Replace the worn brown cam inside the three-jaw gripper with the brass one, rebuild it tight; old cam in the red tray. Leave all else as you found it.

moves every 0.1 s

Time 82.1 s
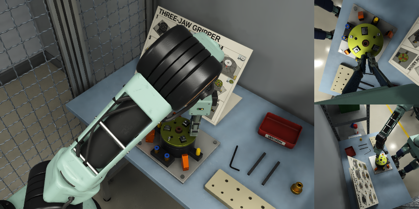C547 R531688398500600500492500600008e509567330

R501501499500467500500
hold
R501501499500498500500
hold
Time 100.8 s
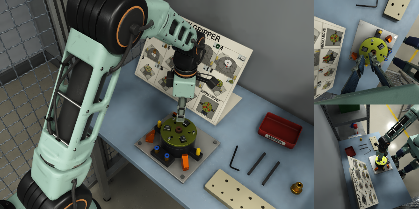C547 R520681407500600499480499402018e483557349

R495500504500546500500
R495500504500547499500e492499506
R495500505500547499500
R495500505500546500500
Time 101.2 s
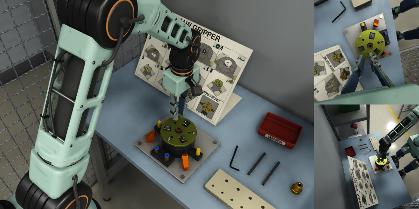C547 R518680409500600500421500438018e479557352

R495500504500545500500
R495500504500545500500
R496500504500540500500
R497501503500533500500
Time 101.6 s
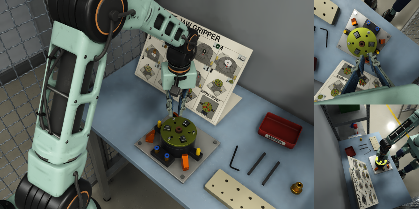C547 R516681411500600500400500496018e475557355

R498503502500524500500
R498506502500517500500
R499512501500509500500
R499517500
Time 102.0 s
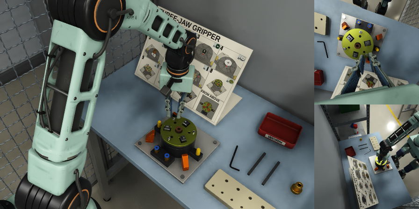C547 R516684412499600500402499518018e474558358

R500514500
R500508500
R500505500
R500504500
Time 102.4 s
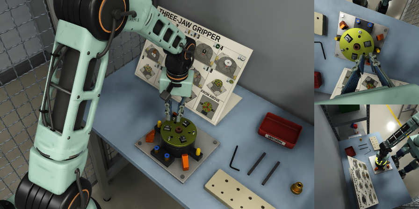C547 R516688412499600500402500518018e475560360

R500503500
R501501499
hold
R500500500
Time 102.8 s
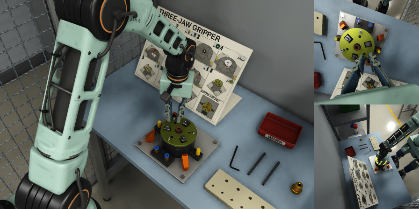C547 R516689412500600500402500518018e475560360

hold
hold
R500500500500501500482
hold
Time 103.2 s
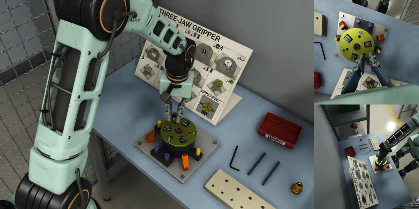C547 R516689412500600500402500519013e475560360

R500500500500500500500
hold
hold
hold
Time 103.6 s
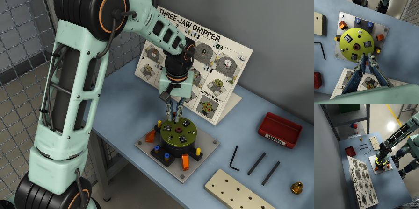C547 R516689412500600500402500518009e475560360

R501501500500496500500
R501501500500477500500
R501501500500456500500
R501501500500446500500e515500490
